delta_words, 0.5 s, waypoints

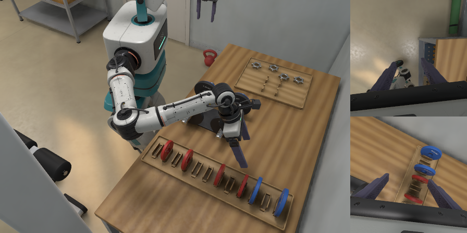R 238 814 535, 39 90 -18, -25 -8 -96, 118. L 167 830 1474, 0 100 0, 91 0 -41, 75. Base. Camera 988, -1 76 65, 100 1 0

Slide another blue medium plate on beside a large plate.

R down 30 near 70 tipaway 3 cw 14 tipright 4 L left 1 tipaway 0 B500500500
